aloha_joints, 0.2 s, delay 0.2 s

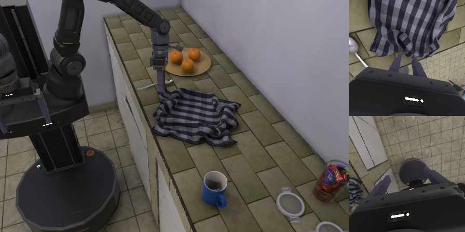R joints -40 21 6 94 -16 81 51, 388 51 268, 0 0 -100, 0 -100 0, 110. L joints 109 -9 22 119 23 55 -38, 166 553 110, 29 -8 -95, 84 -46 29, 34. Torso joints 569. Camera 1091 252 879, -67 26 -70, 35 94 2
[1.898, -0.152, 0.387, 2.078, 0.408, 0.957, -0.670, 0.31, -0.704, 0.362, 0.098, 1.640, -0.280, 1.407, 0.883, 1.00, 0.569]

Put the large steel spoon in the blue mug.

[1.971, -0.197, 0.294, 2.140, 0.301, 0.909, -0.499, 0.31, -0.704, 0.362, 0.098, 1.640, -0.280, 1.407, 0.883, 1.00, 0.569]
